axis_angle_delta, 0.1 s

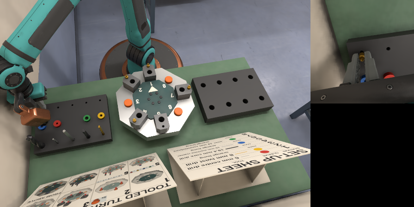R 529 -382 58, 1 0 -100, -26 97 0, 11. Camera 905 34 777, -47 4 -88, 3 100 3

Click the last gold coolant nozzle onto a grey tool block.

position: 0.6 1.6 3.7; rotation: 0.03 0.03 -1.00 2.0; gripper: 0.0
